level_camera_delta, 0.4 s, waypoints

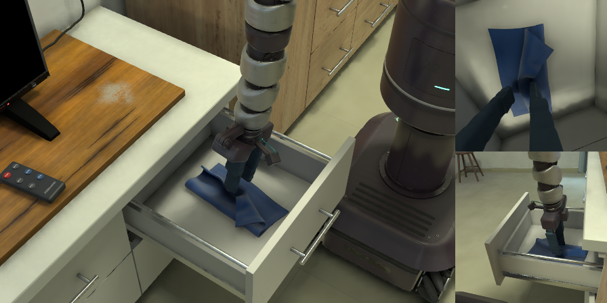R -5 1154 944, -19 98 -4, -66 -16 -74, 38. Camera 1520, -1 74 67, 100 1 0

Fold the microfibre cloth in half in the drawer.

R502477497505501495500
